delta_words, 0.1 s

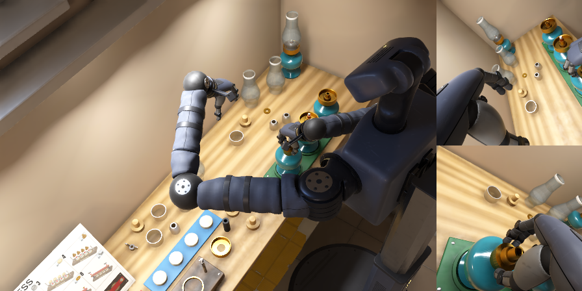R 108 1323 971, -1 100 0, -55 0 83, 39, tips 16 20 124, 24 73 125, 6 74 125, -10 42 56, -22 42 51. L -96 1087 980, 0 100 0, -51 0 -86, 80, tips 15 1 124, 24 -93 125, 7 -94 125, -10 -41 66, -21 -39 60. Base. Camera 1479, -9 79 60, 99 11 0

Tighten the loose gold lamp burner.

R right 1 up 1 away 1 ccw 2 open 5t500497500i500503500m500503500r500499500l500500500 L right 1 close 1t500499500i500500500m500500500r500500500l500500500 B500500500
